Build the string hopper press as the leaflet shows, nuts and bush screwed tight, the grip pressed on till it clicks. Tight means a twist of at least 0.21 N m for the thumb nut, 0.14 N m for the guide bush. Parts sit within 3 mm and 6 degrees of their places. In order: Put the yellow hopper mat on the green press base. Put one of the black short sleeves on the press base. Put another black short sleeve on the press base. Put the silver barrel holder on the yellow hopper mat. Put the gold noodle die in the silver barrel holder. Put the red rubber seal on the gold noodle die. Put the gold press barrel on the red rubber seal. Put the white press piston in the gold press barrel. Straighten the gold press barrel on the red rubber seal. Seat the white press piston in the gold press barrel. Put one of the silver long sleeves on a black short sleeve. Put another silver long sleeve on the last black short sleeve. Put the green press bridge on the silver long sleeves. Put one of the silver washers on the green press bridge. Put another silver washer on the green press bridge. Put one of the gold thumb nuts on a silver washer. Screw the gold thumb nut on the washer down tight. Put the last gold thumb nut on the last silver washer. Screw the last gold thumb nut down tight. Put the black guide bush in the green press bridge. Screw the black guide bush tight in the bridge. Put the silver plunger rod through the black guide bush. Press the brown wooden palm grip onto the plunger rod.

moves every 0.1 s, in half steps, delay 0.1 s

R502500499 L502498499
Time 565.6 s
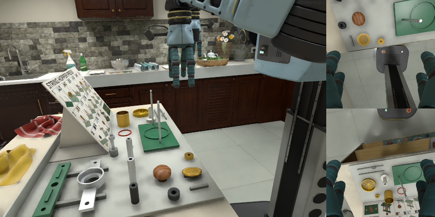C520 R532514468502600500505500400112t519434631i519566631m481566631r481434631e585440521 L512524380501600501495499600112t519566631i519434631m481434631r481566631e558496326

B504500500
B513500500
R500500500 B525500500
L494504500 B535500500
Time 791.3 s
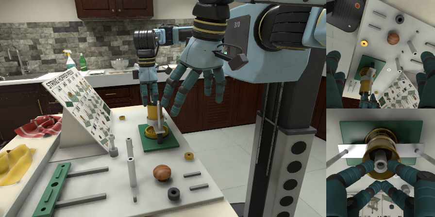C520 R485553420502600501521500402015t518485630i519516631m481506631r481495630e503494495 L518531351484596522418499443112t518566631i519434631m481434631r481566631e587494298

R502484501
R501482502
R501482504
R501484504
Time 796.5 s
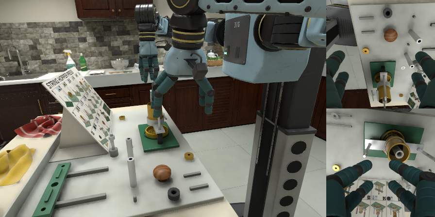C520 R485532432499600499533499406023t518480630i519520631m481520631r481480631e507486508 L510535351491597521401495484100t518557631i519441632m481441632r481558631e576493297

R511498559497476503500t500494500i500506500m500506500r500494500 L474510505493542504500t500496500i500505500m500504500r500495500
R511498559497476503500 L474510505493544504500t500497500i500505500m500504500
R510496557495478504500t500494500i500507500m500507500r500493500 L476512503492544502500t500496500i500504500m500504500r500495500
R510496557495476505500t500495500i500506500m500506500r500494500 L476512503492542502500i500504500m500504500
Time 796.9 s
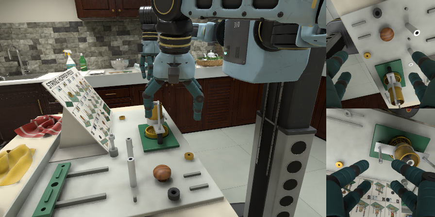C520 R487532442497600496546498411033t518475631i519524631m481524631r481476631e512487518 L505537352495598519401493510090t518553631i519446631m481445631r481553631e569493297

R507496556497476505500t500494500i500506500m500506500r500494500 L474512503493542504500t500495500i500505500m500504500r500495500
R508498558497476505500t500494500i500506500m500506500r500494500 L474510505493542504500m500504500
R508498558497476503500t500494500i500506500m500506500r500494500 L477510507493542504500t500495500i500505500m500504500r500495500
R507500556497476503500t500493500i500507500m500507500r500493500 L476510505493542504500t500497500i500505500m500504500
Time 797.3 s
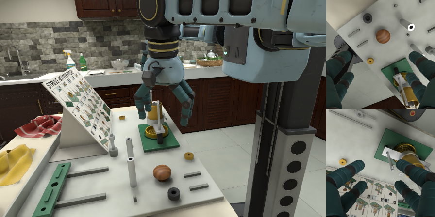C520 R488532452495600492560497420048t518467631i519532631m481532631r481468631e520489530 L500540352498599516408493538080t518547631i519451631m481450631r481548631e561494299

R509498556497476503500i500506500m500506500r500494500 L478510504495542504500t500496500i500505500m500504500r500495500
R509500556497476505500t500493500i500508500m500508500r500492500 L478510504495544504500i500504500m500504500e468496511
R511500555497476505500 L476512505493544504500t500496500i500505500m500504500r500495500
R511500555497478505500t500493500i500508500m500508500r500492500 L476512503493542504500m500504500
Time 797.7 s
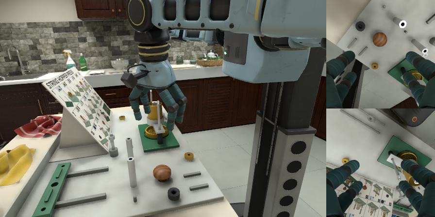C520 R489532461494599489571497429063t518460631i519539631m481539631r481461631e529490538 L496542352501599512420493560071t518543631i519456631m481454631r481543631e555493301

R511498555497478503500m500505500 L476512503493542504500t500496500i500505500m500504500r500495500
R509498556495476504500t500493500i500508500m500508500r500492500 L476512503493542504500t500497500m500504500
R508498558495476504500i500505500m500505500r500495500 L476512503495542504500t500495500i500505500m500505500r500495500
R508498558497476505500t500492500i500508500m500509500r500492500 L476512503495544504500m500505500r500497500
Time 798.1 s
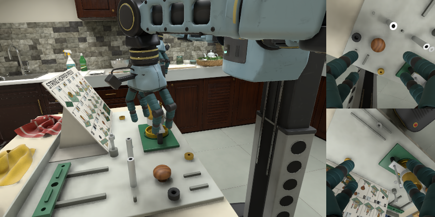C520 R490531469493599486579497438076t518454631i519546631m481546631r481454631e536491542 L492544353501600509436494576063t518539631i519460631m481458631r481539631e551494302

R507498556497476505500t500496500i500505500m500505500r500495500 L476510503493544504500t500495500i500505500m500505500r500496500
R507498554497476505500t500492500i500509500m500509500r500491500 L478510502493542504500t500497500m500505500r500497500
R507500554497476505500t500495500i500505500m500505500r500495500 L478514502493542504500t500496500i500505500m500505500r500495500
R507500554497476505500t500492500i500509500m500509500r500491500 L480524502495538504500m500505500e478500510
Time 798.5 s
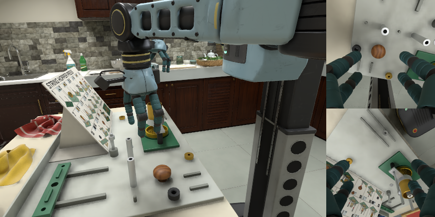C520 R491531480492598482588498452094t518445631i519555631m481555631r481445631e548492548 L487546353501600504460497592052t518534631i519466631m481464631r481535631e546495305

R509500554497478505500t500495500i500505500m500505500r500495500 L484538500495534504500i500503500
R508498550497480503500t500493500i500508500m500507500r500492500 L487552499497522503500t500494499i500509499m500509499r500491499
R508498543497482503500m500505500 L494560500t500499500i500502500m500502500r500498500
R505498534497486503500t500496500i500505500m500505500r500495500 L498556501t500495499i500507499m500507499r500493499
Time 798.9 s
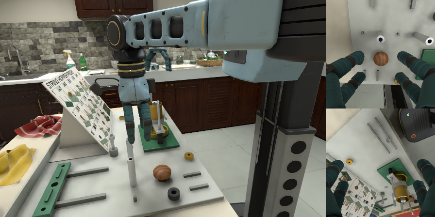C520 R492531489493597479593499464110t518437631i519563631m481563631r481437631e556492550 L483553353501600501477499597042t518529631i519471631m481470631r481529631e543496306

R505498524499490502500i500502500r500498500 L502544499t500500501i500499500m500499500r500501500
R504498513m500501500 L504526499m500499500
L504512499500500500500m500498500
hold
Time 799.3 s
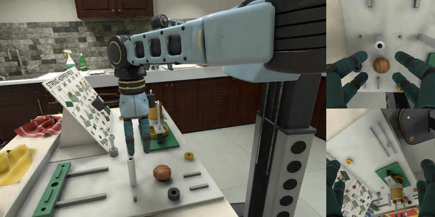C520 R493531493493597477595500469112t518434631i519566631m481566631r481434631e558492551 L483560353501600501478499598040t518529631i519472631m481471631r481528631e543498306

hold
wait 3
R503500497
hold
hold
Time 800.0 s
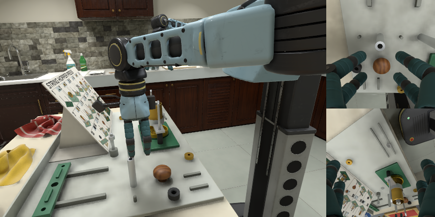C520 R493531493493597477595500469112t518434631i519566631m481566631r481434631e558492551 L483560353501600501478499598041t518529632i519472631m481471631r481529631e543498306

hold
L502506499m500501500
L502512499t500498499m500500501
L502522499t500495498i500506499m500505499r500495499
L500528500t500497499i500503500m500504500r500497500
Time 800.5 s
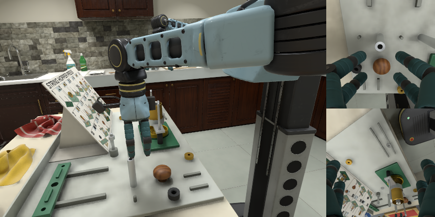C520 R493531493493597477595500469112t518434631i519566631m481566631r481434631e558492551 L483561353501600501478499598040t518528631i519472631m481471631r481528631e543498306

L500532500t500497500i500504500m500505499r500496500
L500532500t500499501i500501501m500502501r500498501
L499530498t500498500i500505499m500505499r500496500
L499526498t500501500i500500501m500499500r500501500
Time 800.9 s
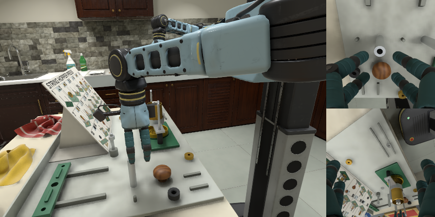C520 R493531493493597477595500469112t518434631i519566631m481566631r481434631e558492551 L483566353501600501478499598033t518525631i519475631m481475631r481525631e543500307

L502520499t500500501m500500501r500500501
L502512501t500500501i500499500m500499500r500501500
Lt500499500
hold
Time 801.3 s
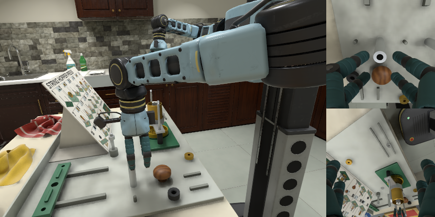C520 R493531493493597477595500469112t518434631i519566631m481566631r481434631e558492551 L483570353501600501478499598032t518525631i519476631m481476631r481524631e542501307

L502500499
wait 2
L501500498t500499500i500502500m500501500r500498500
L501500496t500495499i500507499m500507499r500493499
Lt500495500i500504500m500504500r500496500
Lt500496500i500504500m500503500r500496500
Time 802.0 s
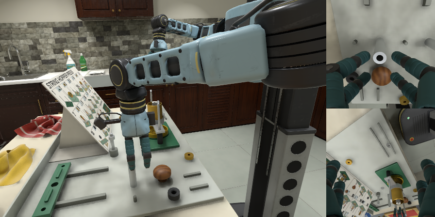C520 R493531493493597477595500469112t518434631i519566631m481566631r481434631e558492551 L482570353501600501478499598028t518522631i519478631m481478630r481522631e542501307

Lt500499500i500501500r500499500
Lt500496499i500508498m500508498r500492498
Lt500499500i500502500m500501500r500498500
Lt500495499i500507498m500507498r500493498
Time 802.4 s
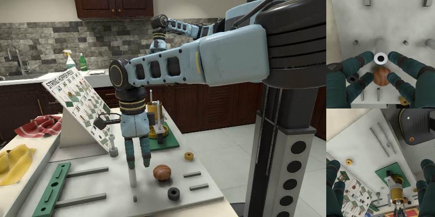C520 R493531493493597477595500469112t518434631i519566631m481566631r481434631e558492551 L482570353501600501478499598017t518517630i519484630m481483630r481516630e542501307

Lt500499500i500500501m500500501r500500501
Lt500497499i500505499m500505499r500496499
Lm500503499
Lm500502500
Lt500498500i500503499r500499500
Lm500499501r500501501
Lt500499500i500502500m500498501r500502501
Li500501500m500498501r500503501
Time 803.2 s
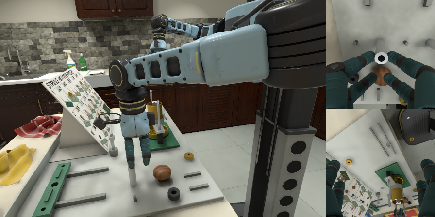C520 R493531493493597477595500469112t518434631i519566631m481566631r481434631e558492551 L482570353501600501478499598015t518516631i519485631m481487630r481513630e542501307

Lm500497501
Lt500500501i500501500r500502501
Lt500497499i500505498m500503499r500497499
Lt500493498i500510496m500508497r500492497
Lt500491496i500514494m500512495r500488495
Lm500510496r500490496
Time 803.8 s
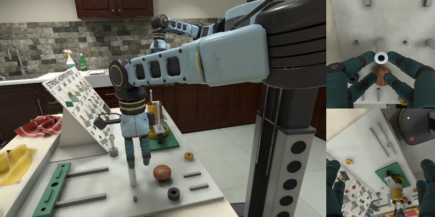C520 R493531493493597477595500469112t518434631i519566631m481566631r481434631e558492551 L482571353501600501478499598013t518515631i519486630m481489629r481510629e542501307

Lt500490497i500515494m500508497r500492497
Li500516494
hold
hold
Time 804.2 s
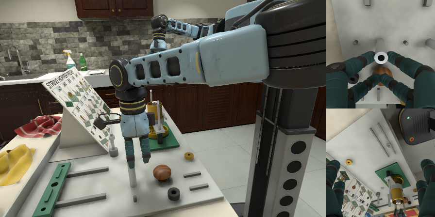C520 R493531493493597477595500469112t518434631i519566631m481566631r481434631e558492551 L482571353501600501478499598012t518515631i519486630m481494628r481506627e542501307

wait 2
L502494499
L502488499
L502480499
L502474499
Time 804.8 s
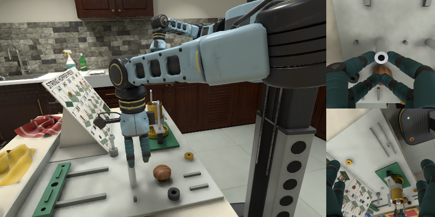C520 R493531493493597477595500469112t518434631i519566631m481566631r481434631e558492551 L482569353501600501478499598012t518515631i519486630m481494628r481506627e542501307

L502472499
L502476499
L504482499
L504488499
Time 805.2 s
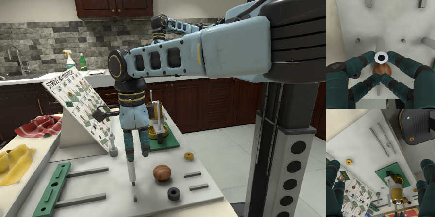C520 R493531493493597477595500469112t518434631i519566631m481566631r481434631e558492551 L482565353501600501478499598012t518515631i519486630m481494628r481506627e543500307

hold
L502496501
hold
hold
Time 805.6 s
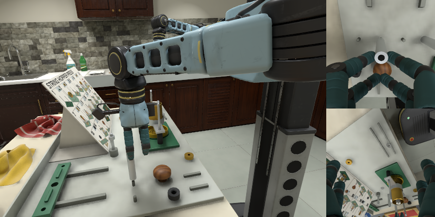C520 R493531493493597477595500469112t518434631i519566631m481566631r481434631e558492551 L483564353501600501478499598012t518515631i519486630m481494628r481506627e543499307

L501480502
L500460506
L500430515
L502408520e487468506
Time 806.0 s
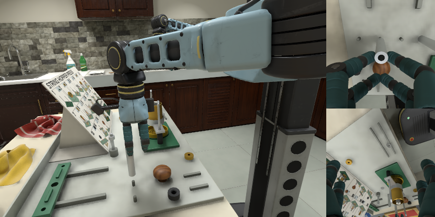C520 R493531493493597477595500469112t518434631i519566631m481566631r481434631e558492551 L482560353501600501478499598012t518515631i519486630m481494628r481506627e543499307

L498394523
L496388524
L499392527
L507398531
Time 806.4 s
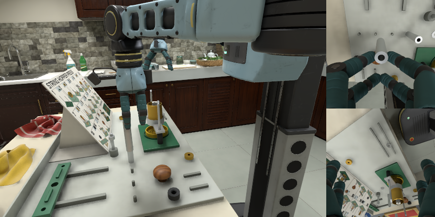C520 R493531493493597477595500469112t518434631i519566631m481566631r481434631e558492551 L482543357500600501478499598012t518515631i519487630m481494628r481506627e541493308

R502498499 L521414546
L536430561
L550444573
L558454579e475474524
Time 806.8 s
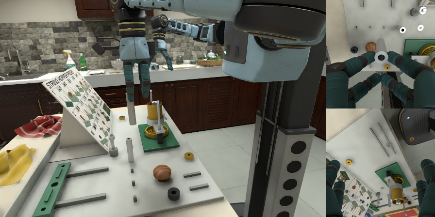C520 R493531493493597477595500469112t518434631i519566631m481566631r481434631e558492551 L485529366500600501478499598012t518515631i519487630m481494628r481506627e537489310

L563460584
L566464587
L562466588
L553470591
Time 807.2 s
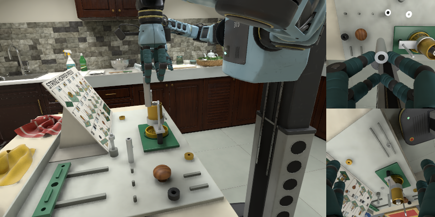C520 R493531493493597477595500469112t518434631i519566631m481566631r481434631e558493551 L496521382500600500478500598012t518515631i519487630m481494628r481506627e531483316

L537478595
L521484602
L503492607
L490496611e447478594
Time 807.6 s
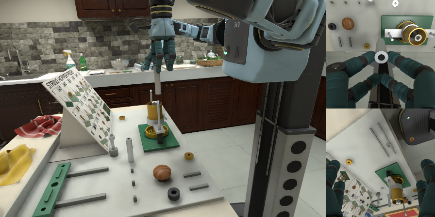C520 R493531493493597478595500469112t518434631i519566631m481566631r481434631e558493551 L501518396501600500478500598012t518515631i519487630m481494628r481506627e525480324

L481500611
L477502610
L477504610
L480504612
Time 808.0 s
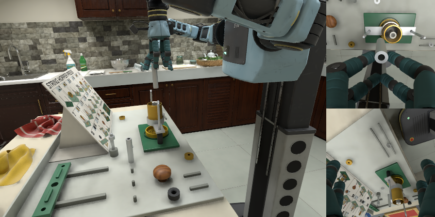C520 R493531493493597478595500469112t518434631i519566631m481566631r481434631e558493551 L497518415502600500478500598012t518515631i519487630m481494628r481506627e516477341

L481504609
L481508603
L483512588
L488520568
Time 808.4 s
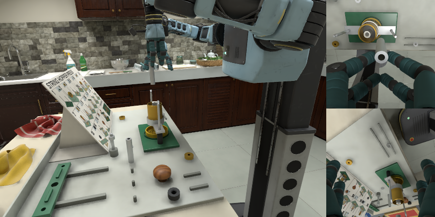C520 R493531493493597478595500469112t518434631i519566631m481566631r481434631e558493551 L493519434502600500478500598012t518515631i519487630m481494628r481506627e512476359

L493526541
L497528518
L499522504
hold
